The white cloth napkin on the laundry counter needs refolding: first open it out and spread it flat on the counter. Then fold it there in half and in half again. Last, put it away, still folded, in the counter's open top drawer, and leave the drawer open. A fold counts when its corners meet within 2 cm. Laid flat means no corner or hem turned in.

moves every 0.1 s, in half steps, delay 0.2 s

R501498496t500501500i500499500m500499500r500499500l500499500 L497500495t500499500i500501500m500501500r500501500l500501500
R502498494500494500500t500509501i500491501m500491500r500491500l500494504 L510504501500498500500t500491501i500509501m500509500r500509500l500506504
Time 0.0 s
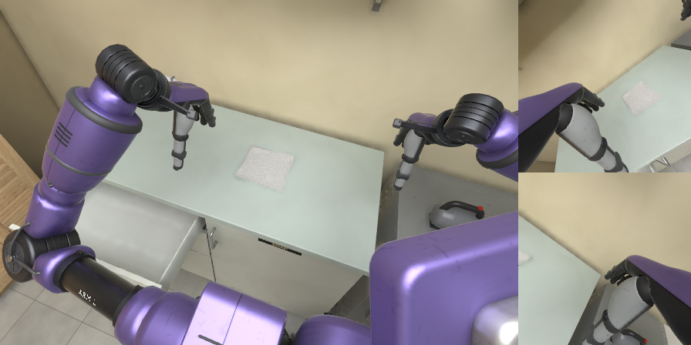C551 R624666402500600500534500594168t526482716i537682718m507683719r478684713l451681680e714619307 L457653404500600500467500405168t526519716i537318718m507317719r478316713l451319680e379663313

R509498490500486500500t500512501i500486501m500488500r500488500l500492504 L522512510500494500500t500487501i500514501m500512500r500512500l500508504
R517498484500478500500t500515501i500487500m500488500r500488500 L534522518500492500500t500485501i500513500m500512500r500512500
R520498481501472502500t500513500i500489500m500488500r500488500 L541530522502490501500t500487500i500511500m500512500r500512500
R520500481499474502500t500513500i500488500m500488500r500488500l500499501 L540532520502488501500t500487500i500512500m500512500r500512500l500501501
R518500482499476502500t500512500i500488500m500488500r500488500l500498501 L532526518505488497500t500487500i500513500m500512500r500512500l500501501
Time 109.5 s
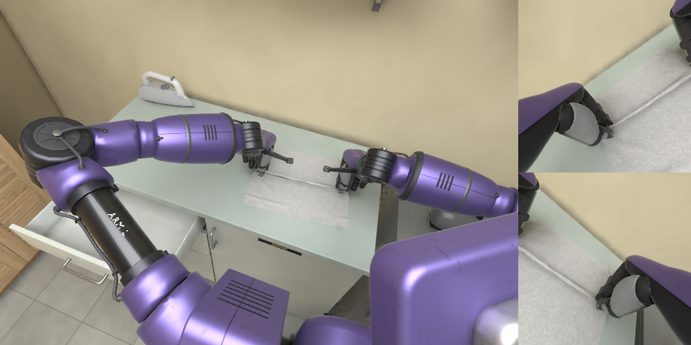C551 R593720416500600500524500597000t526571718i538589720m507588719r478588713l452592691e690639318 L514720435500600500476500403000t526431719i537410721m507414719r478412713l452408691e402609340

R501484502502502499500 L498484506504502499500
R505460505505502497500 L503462511507502498500
R506436508509502498500e498474499 L506438514509502498500
R507426506509504498500 L510426515511504499500
R509426511509504496500 L512424522511504499500e521480514
R510432517509504496500 L513430529509504498500
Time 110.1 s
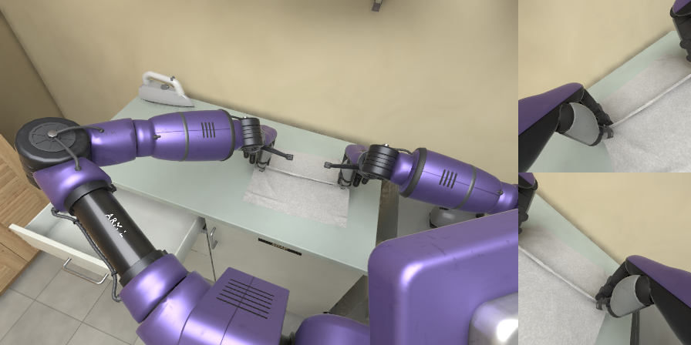C551 R594713418501600504525496597000t526572718i538589720m507588719r478588713l452592691e691635318 L515713438501600503475504403000t526431719i537409721m507414719r478412713l452408691e401608338

R512436522509504496500 L517436534509504496500
R516436523509504496500e491478502 L521434537512506495500
R518436524511504497500e492478500 L521436537511504497500
R516436525512506495500e492480498 L520436539514504496500
R516442523512506495500e487486501 L522440540514504496500
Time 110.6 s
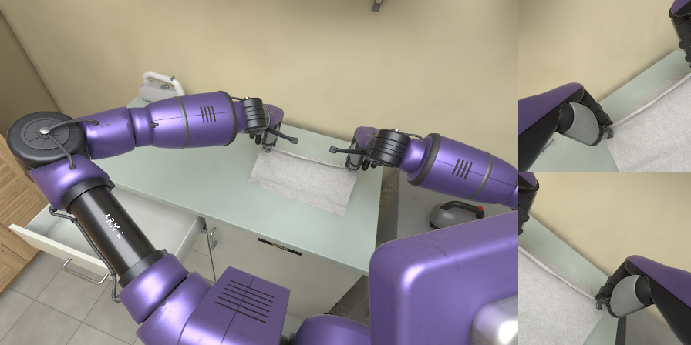C551 R598694423504599513529487595000t526572718i538589720m507588719r478588713l452592691e690625317 L520695447504599512471513405000t526431719i537409721m507414719r478412713l452408691e402603338

R516444523511504497500e492486500 L519442537512504495500
R513448520509502496500 L516448532512502495500
R512458516507502498500 L512456524509502496500
R505476505504502499500 L507476512507502498500
R502494501 L501492504
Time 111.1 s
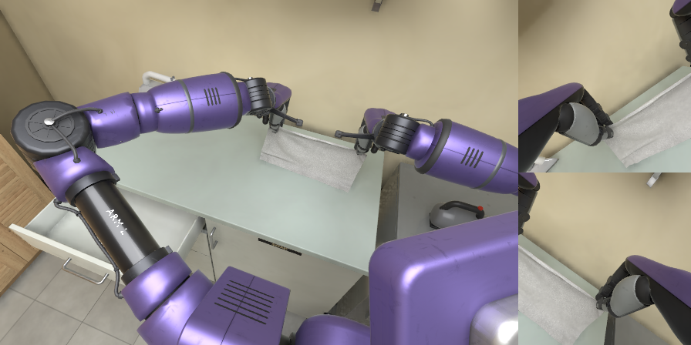C551 R603679431508597522532477592000t526572718i538589720m507588719r478588713l452592691e689617316 L526679458508597521468522408000t526431719i537409721m507414719r478412713l452408691e406598339

hold
hold
hold
hold
R499498498
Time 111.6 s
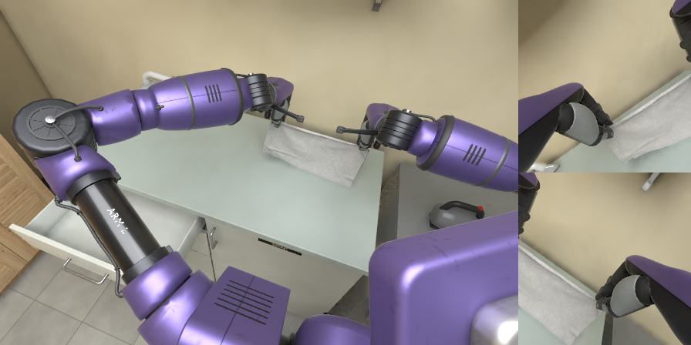C551 R604676433509597523532475591000t526572718i538589720m507588719r478588713l452592691e689616316 L527676460509597523467525409000t526431719i537409721m507414719r478412713l452408691e407598339

hold
hold
hold
hold
hold
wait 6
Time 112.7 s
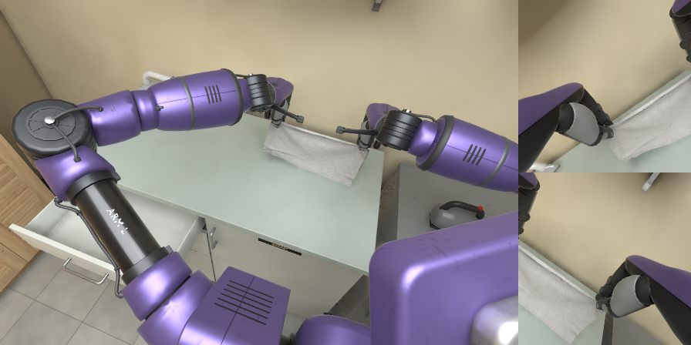C551 R604676433509597523532475591000t526572718i538589720m507588719r478588713l452592691e689616316 L527676460509597524467525409000t526431719i537409721m507414719r478412713l452408691e406598339

hold
hold
hold
hold
hold
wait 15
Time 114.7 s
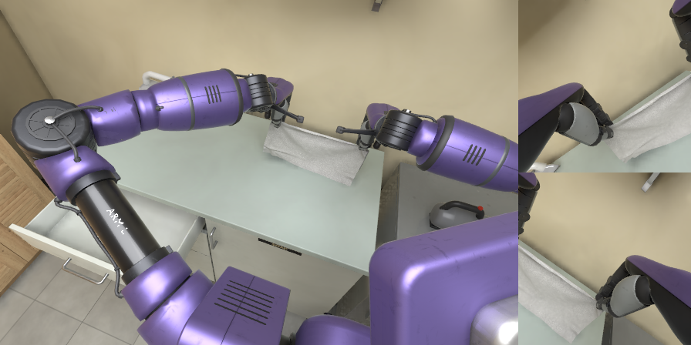C551 R604676433509597523532475591000t526572718i538589720m507588719r478588713l452592691e689616316 L527676460509597524467525409000t526431719i537409721m507414719r478412713l452408691e406598339

hold
hold
hold
hold
hold
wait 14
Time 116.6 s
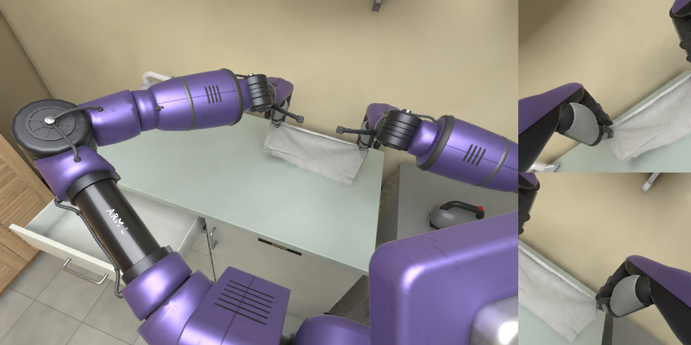C551 R604676433509597523532475591000t526572718i538589720m507588719r478588713l452592691e689616316 L527676460509597524467525409000t526431719i537409721m507414719r478412713l452408691e406598339

hold
hold
hold
hold
hold
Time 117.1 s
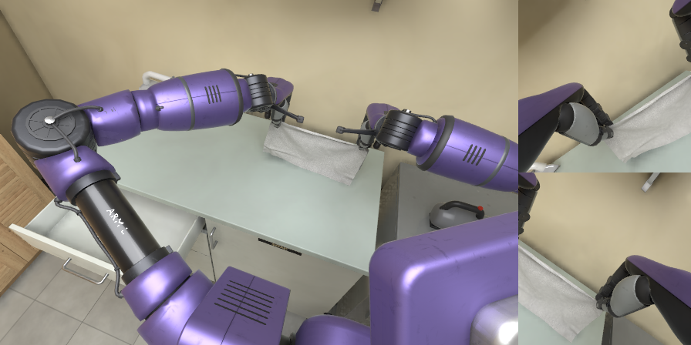C551 R604676433509597523532475591000t526573718i538589720m507588719r478588713l452592691e689616316 L527676460509597524467525409000t526431719i537409721m507414719r478412713l452408691e406598339

hold
R505484512 L503490511
R511470528 L509484527
R514462537 L514478537
R513464535502500501500 L513480533
R505478510506500500500 L504492509504498499500
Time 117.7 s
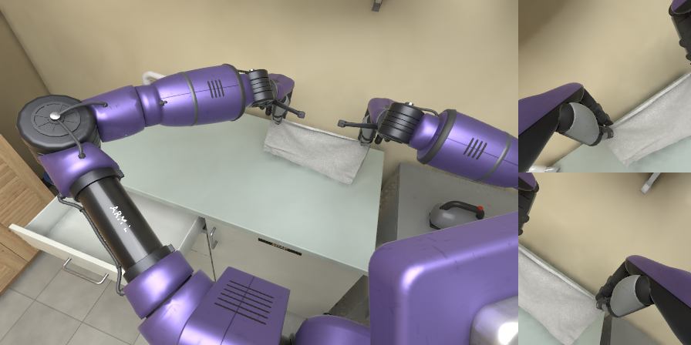C551 R605672437509597523532476591000t526573718i538589720m507588719r478588713l452592691e688615316 L528674464509597523467525409000t526431719i537409721m507414719r478412713l452408691e409596341

R493498479509500498500e504506501 L491508481509498496500
R484522456511500497500 L484526456511500497500e477542502
R480536446511500497500 L478536446509500496500e470546496
R481550444507500498500 L481548444507500496500e474544495
R486554448503502497500 L484552446505500497500e476540495
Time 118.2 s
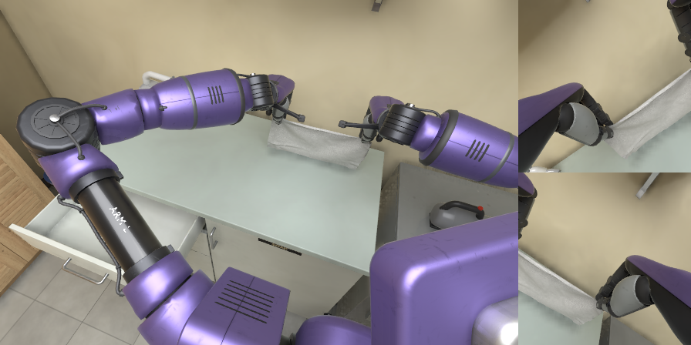C551 R604672435510595528532470590000t526573718i538589720m507588719r478588713l452592691e689613315 L527676463509596528468530410000t526431719i537409721m507414719r478412713l452408691e408598341

R483552449503500497500 L482556447502502499500e484540499
R481554449502500494500 L482554447502502499500
R481556449501500496500 L482554447502502499500
R483554449501502496500 L482554447502502499500
R483554449501502496500e489534509 L481554449502500499500
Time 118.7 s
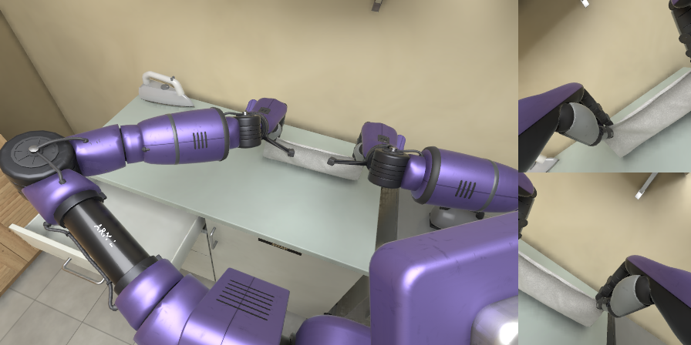C551 R600686422512593536531462587000t526573718i538589720m507588719r478588713l452592691e692619316 L523689450512592536469538413000t526431719i537409721m507414719r478412713l452408691e395613334

R481554449503500497500 L482552447503500497500
R481554449504500495500 L484552448503502497500
R483556449502500494500e481536509 L481554449502502499500
R481554449503502497500e481536509 L481552449502500499500
R481552449503502497500e481544509 L482550447502500499500e493514494
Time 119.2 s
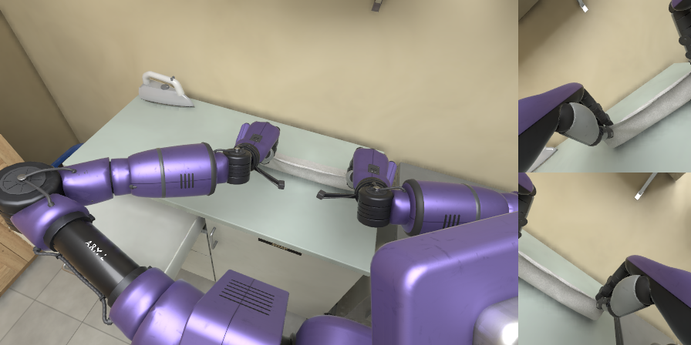C551 R595700409514590542530456584000t526573718i538589720m507588719r478588713l452592691e690627317 L518703437515589542470545416000t526431719i537409721m507414719r478412713l452408691e386627326

R481552444502500494500e487574509 L481546444502502499500
R480542446501500496500e490596505 L482534447502502499500
R482542447501502496500e493604502 L482536447500500500500
R485534456503502497500e494594498 L484526456502500501500
R488530463e502588494 L486522463
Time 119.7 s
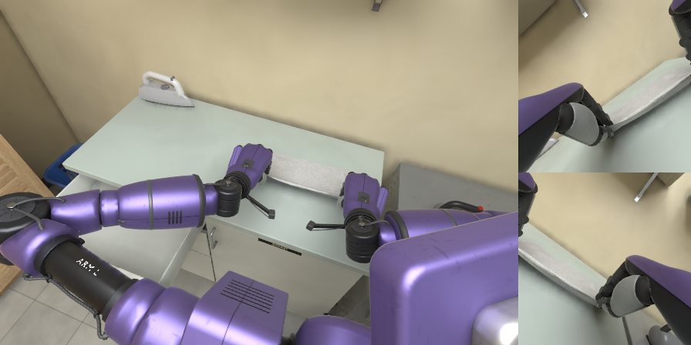C551 R590713395516587546529451582000t526573718i538589720m507588719r478588713l452592691e686641320 L513714423517586547471550419000t526431719i537409721m507414719r478412713l452408691e379640315

R489522472501500498500e502574492 L490518470498500499500
R494510486e506546493 L494508484
Re507520496
R501500498 L499500498
hold
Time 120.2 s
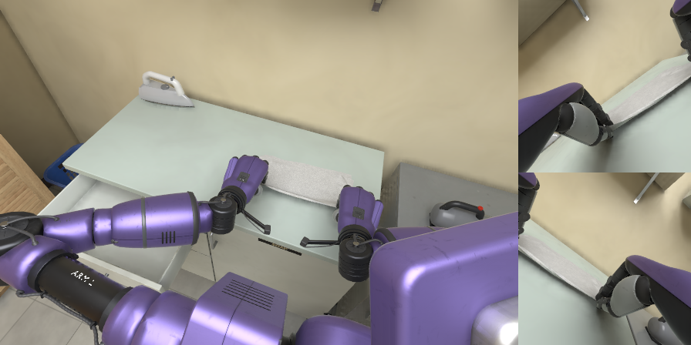C551 R588718389518586548529449581000t526573718i538589720m507588719r478588713l452592691e683659319 L511718416517585549472552419000t526431719i537409721m507414719r478412713l452408691e375647307

hold
L499500498
R500498500
hold
hold
hold
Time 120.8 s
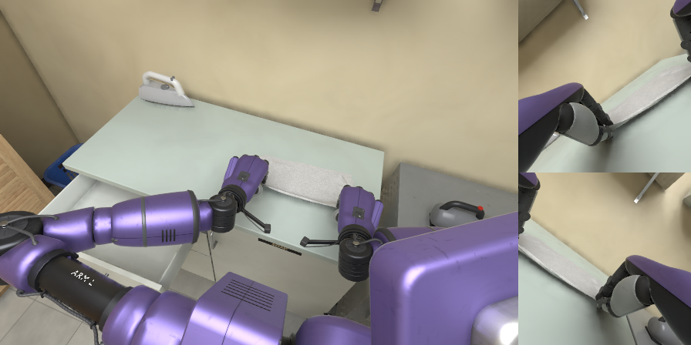C551 R588718389518586548529449581000t526573718i538589720m507588720r478588713l452592691e684659319 L511718416517586548471551419000t526431719i537409721m507414719r478412713l452408691e375646307

hold
hold
hold
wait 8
Re512518495 L499498498
R501496498t503518493i499495498m500499498r499505501l499504500 L499496498t503478492i499508497m500499499r500495501l499495501
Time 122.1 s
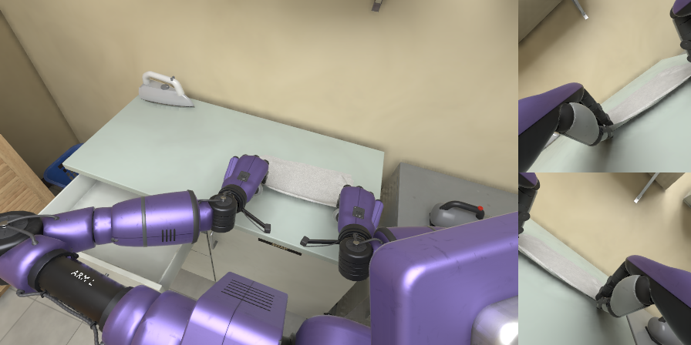C551 R588718389518586548529449581000t526573718i538589720m507588720r478588713l452592691e684659319 L511718416517586548471551419000t526431719i537409721m507414719r478412713l452408691e375646307

R501494498t501495498i500509500m500513499r499517501l497518501e510518495 L499494498t501501497i500490499m500482501r500483501l496482501
R499490498502500501500t501476500i501525500m500536503r500524501l499524501 L497492497t501519499i500472499m500471502r500476500l499475500
R499492498t501469502i501528500m500526501r501529501l500521500 L497490497t502524500i500474500m500468501r500470501l501475499
R499494498t500473502i499520500m500515499r501517499l499518499 L499492498t500528501i500484499r500482499l501486499
R499494498t499484501i498512499m500506498r500511499l501512499 L499494498t499519501i500491499m500491499r500489499l501489499
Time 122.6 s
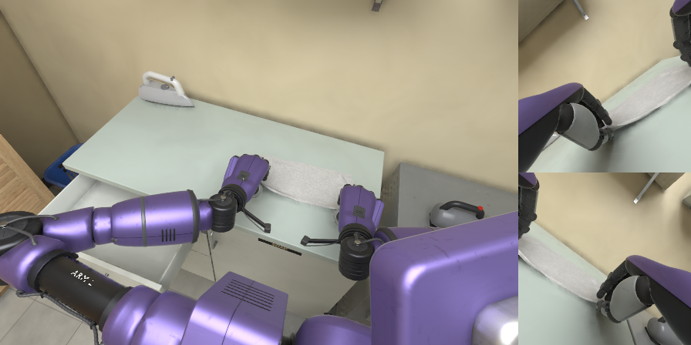C551 R588717389518586548529449581024t527559717i538606720m507613721r478609714l451613692e684662318 L511717416517586548471551419023t527440717i537391720m507391720r478391713l450386692e375646307

R497494495t499485501 L497492495498500501500t499516501
R494474486493500502500r500502500 L492474485493500502500t499513501m500499500
R492452477484500504500t499489500e513486499 L490452478486500504500t499511501
R496436491479500507500t500498500e515476500 L495434490481500507500t500502500
R504434509477500508500t501504500e519470499 L504432509476500510500t500495500
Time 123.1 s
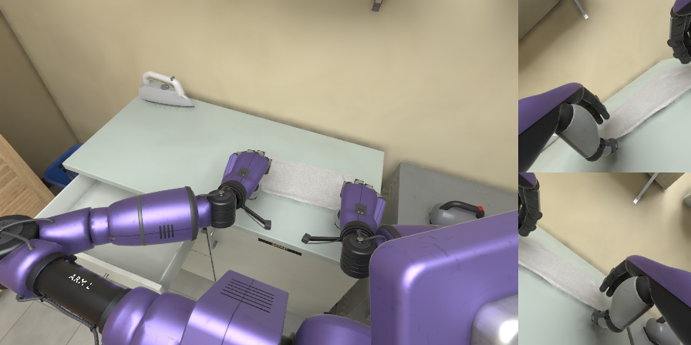C551 R587713387516588545529452583061t526537718i536623719m507624719r478625713l452627691e684661319 L510713415516588545471548417062t526465717i537376719m507377719r478375713l452372691e374648305

R511442526473500509500e525450499 L509440526474500511500t501494500
R514444537470500510500t500504500e530424498 L512444537472500511500t500495500
R512448537474500511500e528420496 L512448537474500509500
R508466523485500508500t500501500e520454495 L510464524486500506500
L502486507
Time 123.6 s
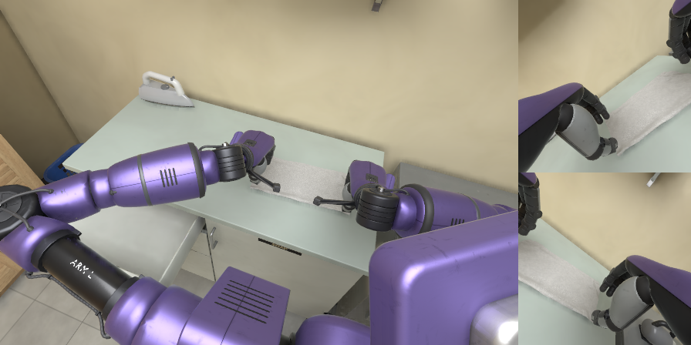C551 R589698391509597521533477592058t526540718i536624719m507624719r478624713l452628691e688647319 L512699418508597521467522408058t526460717i537376719m507376719r478375713l452372691e379634316

hold
hold
R499498498
hold
L500500500
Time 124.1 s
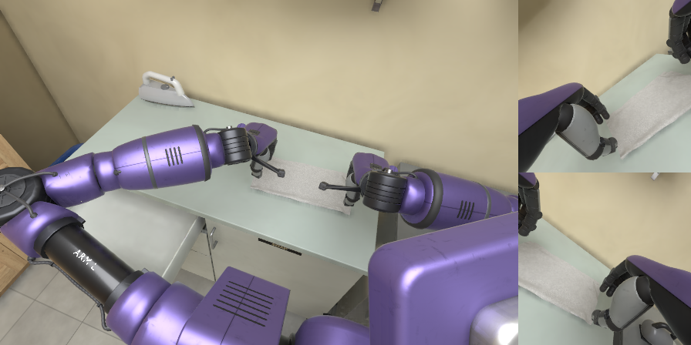C551 R589696393507598517533482593058t526540718i536624719m507624719r478624713l452628691e690640318 L512696420506598517467518408057t526460717i537376719m507376719r478375713l452372691e383626321

R498498499
L501498498
hold
hold
L498498499
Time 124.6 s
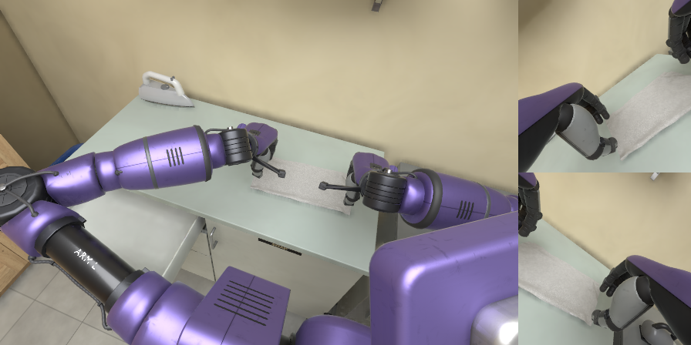C551 R589696393507598517533482592058t526540718i536624719m507624719r478624713l452628691e690640319 L513696420506598517467519408057t526460717i537376719m507376719r478375713l452372691e383626321

R502502501 L505500505500508500500
R503506505500498500500 L513502514498518501500
R504508509500496500500 L519504522497526503500
R505510510 L521504527498530501500
R504510509502498501500 L521506527498532501500
R502510509502496501500 L521504529500532500500
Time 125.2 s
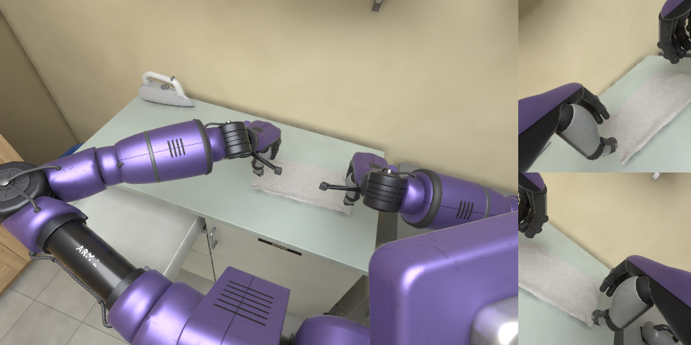C551 R590697395507598517532481593058t526540718i536624719m507624719r478624713l452628691e691641318 L516697424506599515455516412057t526460717i537376719m507376719r478375713l452372691e385623323

R504510509 L523504529501532498500
R507510512502498501500 L523504529500530500500
R505510512501496502500 L522506531500530500500
R505512510 L524506532501530498500
R505512510500498500500 L524506532501530498500
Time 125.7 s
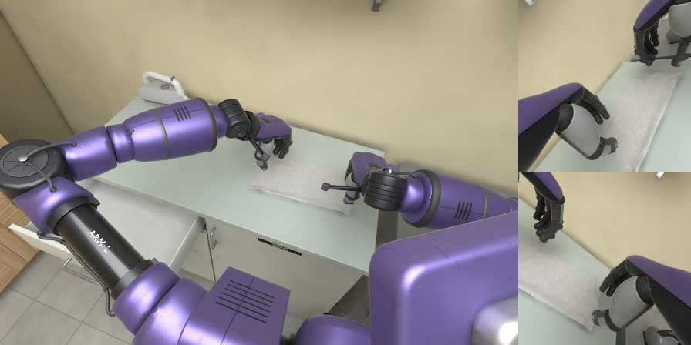C551 R591700398506598518529481594058t526540718i536624719m507624719r478624713l452628691e692643318 L522700431506600508428510431057t526460717i537376719m507376719r478375713l452372691e393614331

R501510511500496500500 L524506532500530500500
R503508511e514510496 L527506531500530500500
R505510512502498501500e511510497 L527508529500530500500e568504569
R505512512502498501500 L530510527500530500500e576498570
R503514511502498501500 L532514526500530500500e587494573
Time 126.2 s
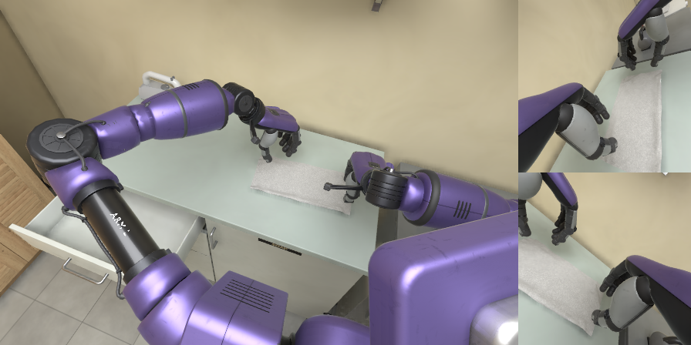C551 R592704402505598518526481595058t526540718i536624719m507624719r478624713l452628691e695644317 L530702440505600503409506458057t526460717i537376719m507376719r478375713l452372691e405612344

R505516512 L537520525501530502500e592500572
R507520512 L539524524501530504500e594512571
R506520514 L540528520501530504500
R504520514 L540528520503530505500
R503520511 L537528517503528505500
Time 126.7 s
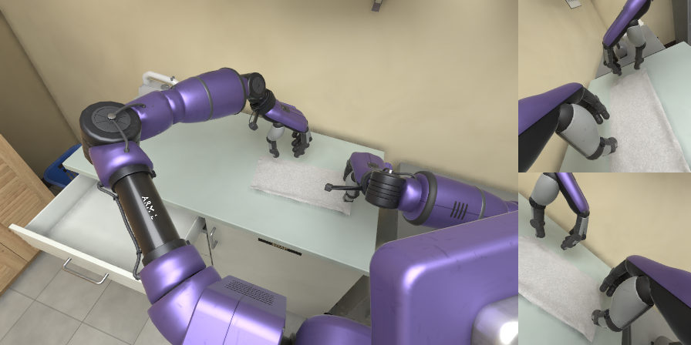C551 R594709406505598519525481595058t526540718i536624719m507624719r478624713l452628691e696646317 L539707447503600500401503489057t526460717i537376719m507376719r478375713l452372691e423611359

R503518511 L535524516503526505500e603518554
R504514509 L530520513503522503500e601500546
R504510507 L526516512503518503500e597496538
R501508504 L520510510503514503500e588502534
R499508502 L513508504503512505500e579506529
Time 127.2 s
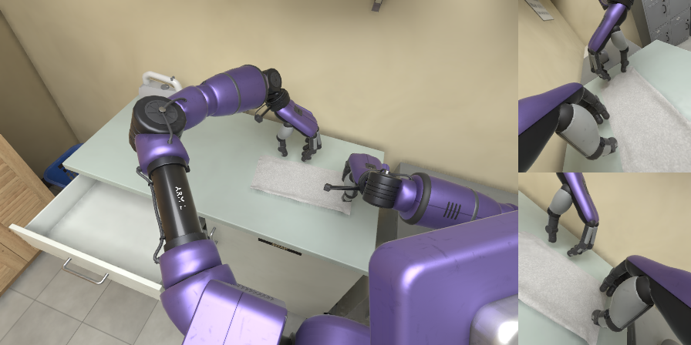C551 R595714410505598518525481595058t526540718i536624719m507624719r478624713l452628691e696650316 L548714452500600499402500518057t526460717i537376719m507376719r478375713l452372691e444614370

R499504502 L506504502e560510523
L502498499
hold
hold
hold
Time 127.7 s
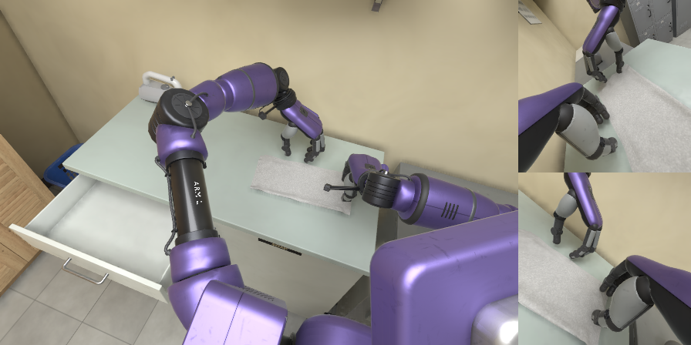C551 R596716411505598519525481595058t526540718i536624719m507624719r478624713l452628691e696651316 L552717454497600500404498527057t526460717i537376719m507376719r478375713l452372691e454611373

L499500498500500500500
R499498496
R497498495
hold
hold
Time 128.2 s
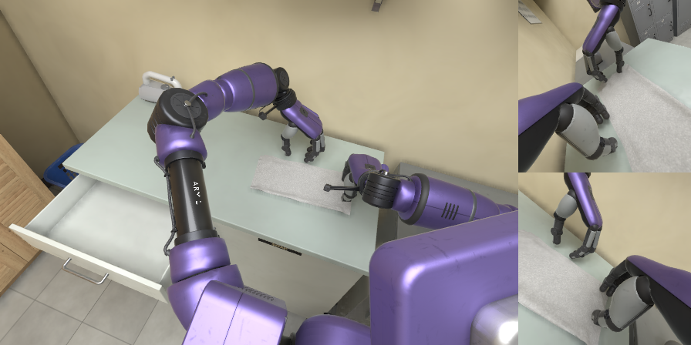C551 R596716411505598519525480595058t526540718i536624719m507624719r478624713l452628691e696651316 L552717454497600501404497527057t526460717i537376719m507376719r478375713l452372691e454611373

hold
R501502496 L497504495507500498500
R501506496 L498512493511500497500
R499506498 L496514493
L499510498
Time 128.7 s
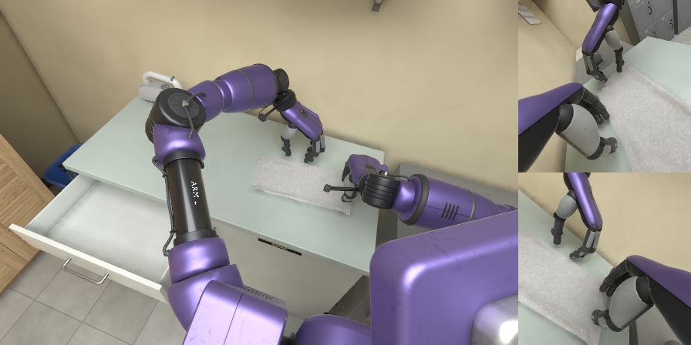C551 R596717411505598519525481595058t526540718i536624719m507624719r478624713l452628691e696651316 L552718454498600503404497527057t526460717i537376719m507376719r478375713l452372691e453611373

R500500500
L499500498
R498498501
R498498506
R500500508
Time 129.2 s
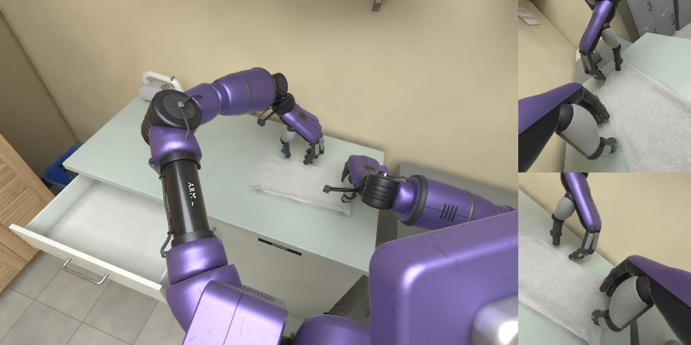C551 R596718411505598519525481595058t526540718i536624719m507624719r478624713l452628691e696652316 L552720454499600505404498527057t526460717i537376719m507376719r478375713l452372691e450612372

R500500508
R500498508
R500498508
hold
R500498500 Li500500501
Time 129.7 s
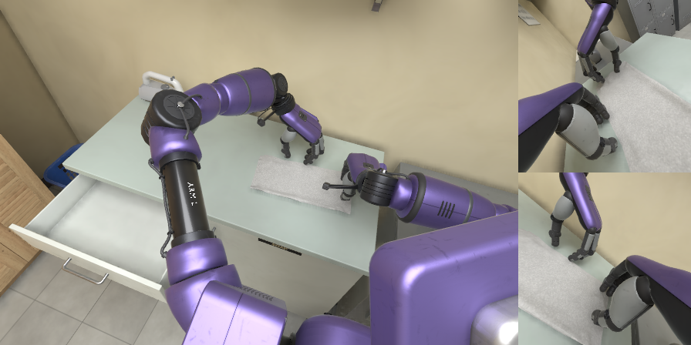C551 R596718414505598518525481595058t526540718i536624719m507624719r478624713l452628691e695652317 L552720454499600505404498527057t526460717i537376719m507376719r478375713l452372691e450612372

hold
hold
hold
R499500502
R498498506e496502501
R498498506
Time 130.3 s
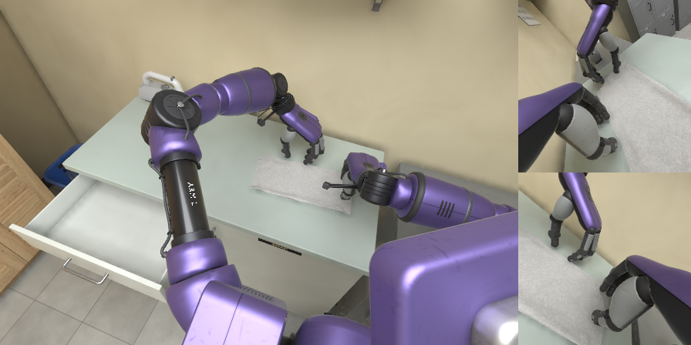C551 R596718415505598519525480595058t526540718i536624719m507624719r478624713l452628691e695652317 L552720454499600505404498527057t526460717i537377720m507376719r478375713l452372691e450612372

R498498506
R498500506 Li500499499
R500498508
R498498506
R499498502
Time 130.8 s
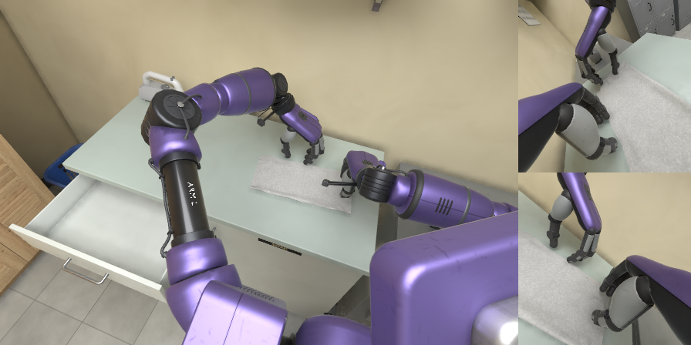C551 R596718417505598518525481595058t526540718i536624719m507624719r478624713l452628691e694651317 L552720454499600505404498527057t526460717i537377719m507376719r478375713l452372691e450612372

hold
hold
Li500500501
hold
R500500494
R499500487
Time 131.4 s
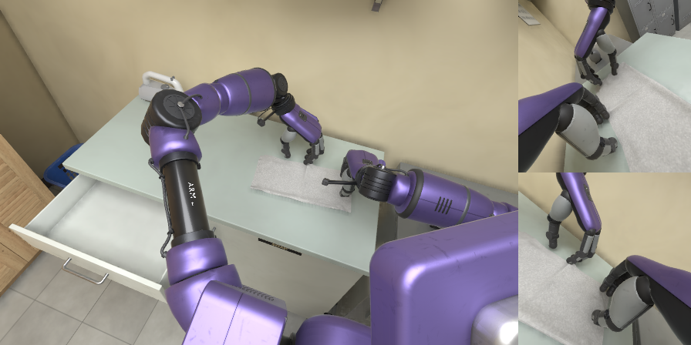C551 R596718418505598519525481595058t526540718i536624719m507624719r478624713l452628691e694651317 L552720454499600505404498527057t526460717i537376719m507376719r478375713l452372691e450612372

R500500485 Li501499500
R499500487t500499500
R498500487
R498500487
R499500487t500498500
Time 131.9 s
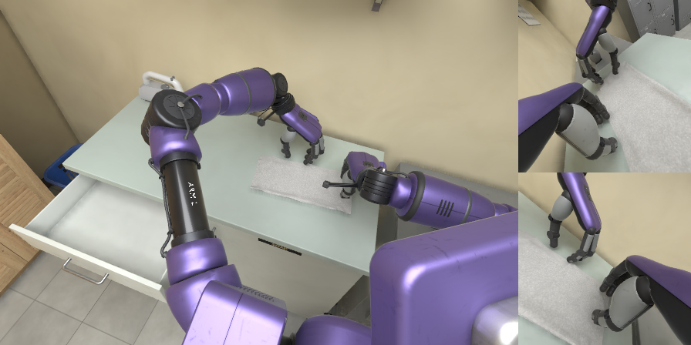C551 R596718416505598519525480595056t526541718i536624719m507624719r478624713l452628691e695652317 L552720454499600505404498527057t526460717i537377720m507376719r478375713l452372691e450612372

R501500488
R500500492t500497500 Li499500500
hold
Rt499497500
hold
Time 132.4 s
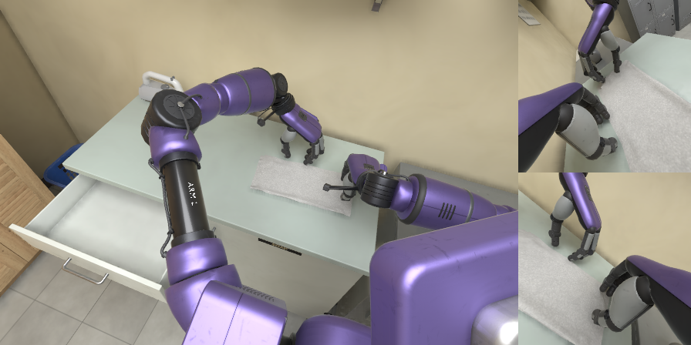C551 R596718414505598519525480595056t527541717i536624719m507624719r478624713l452628691e696652316 L552720454499600505404498527057t526460717i537376720m507376719r478375713l452372691e450612372

R499496498t499497501 L499496498
R499474498500498500500e504492499 L497480497
R500454500500496500500e509480498 L497462497
R505456505498488499500t500501500 L491462495501500498500
R510476509496476499500t500502500 L485476494499500496500
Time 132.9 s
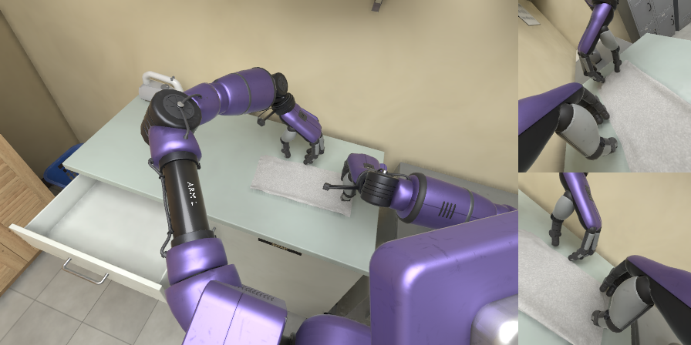C551 R596717414505598519525481595060t526538718i536624719m507624719r478624713l452628691e696651316 L552719454499600505404498527057t526460717i536376719m507376719r478375713l452372691e450611372

R512494518496470499500 L479498494497500495500
R513498520496468501500 L478502496495500495500
R512496516495466503500 L479500492493500496500
R515494515497466503500e543512481 L477496491495500496500
R514498516499466504500e535508485 L477498491497500495500
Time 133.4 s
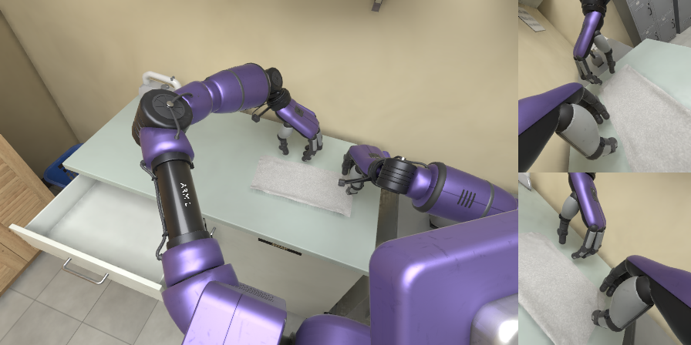C551 R598711417503599515503485599058t526540718i536624719m507624719r478624713l452628691e703647314 L548714453503600504404501527057t526460717i536376719m507376719r478375713l452372691e445611370

R513498520499468504500e531514486 L477500493497500495500
R513498518497468503500 L477502493495500496500
R515494519499468504500 L481498494495500495500
R513494518499468504500 L479498492495500495500
R512496518499470504500 L477500491495500496500e523520515
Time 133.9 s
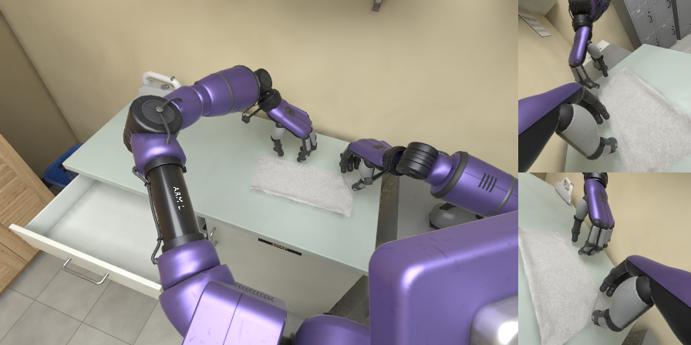C551 R601711422500600509470491595058t526540718i536624719m507624719r478624713l452628691e712646310 L543714452508600501404507527057t526460717i536376719m507376719r478375713l452372691e440614369

R511498520499470502500 L477500493495500496500e525512513
R513498520499468502500 L479498492495500496500
R512500518499468502500 L481500493497500497500
R510502517500470500500 L481502493
R507506519501470498500 L483502495
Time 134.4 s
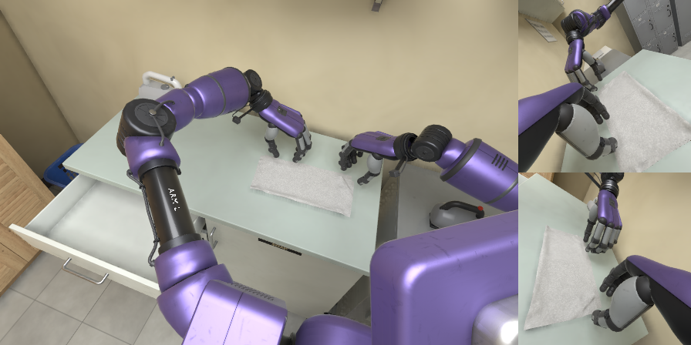C551 R605711427498600505441495580058t526540718i536624719m507624719r478624713l452628691e712647310 L538714450513599497405513527057t526460717i536376719m507376719r478375713l452372691e436616367

R505508518501470496500 L487500496
R503510518502472494500 L488502497
R503508518504472495500 L487504494
R504508516504472495500 L487502494
R505506512502476494500 L489500495
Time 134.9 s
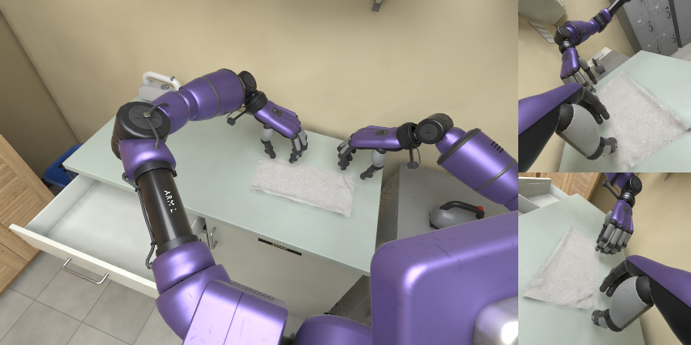C551 R607713433499600502418498557058t526540718i536624719m507624719r478624713l452628691e702652314 L534715449514599497405514527057t526460717i536376719m507376719r478375713l452372691e433617366

R504506509502480494500e429494521 L490500497
R500504506502482494500e432484518 L490502497
R500502506502486494500 L490500497
R503498505503490497500e442488515
hold
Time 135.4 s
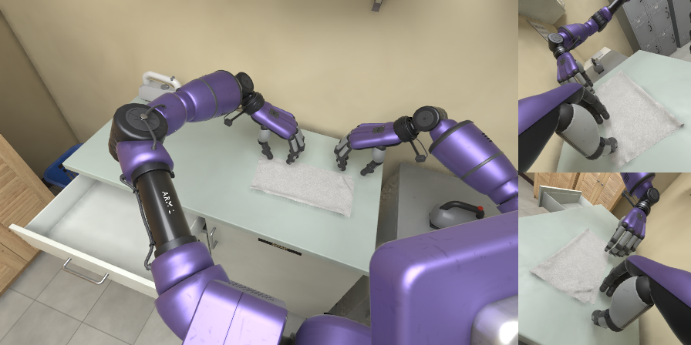C551 R608715436502600503406501535058t526540718i536624719m507624719r478624713l452628691e690650318 L532716449513599497405514527057t526460717i536376719m507376719r478375713l452372691e431617365

L499498496
hold
R499498498501500498500
hold
hold
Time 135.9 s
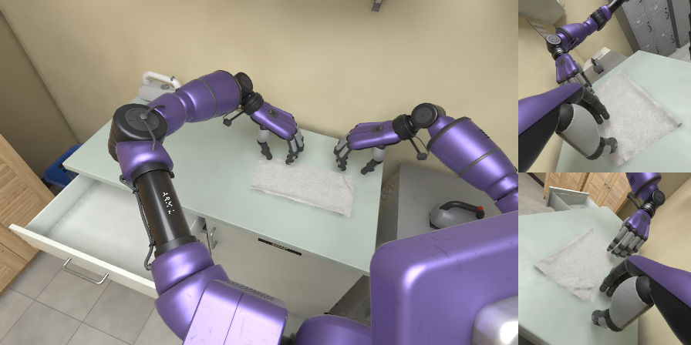C551 R609716438503600504405502531058t526540718i536624719m507624719r478624713l452628691e687648319 L531716449513599496405514527057t526460717i536376719m507376719r478375713l452372691e431618365

hold
hold
R499494496
L497496495
hold
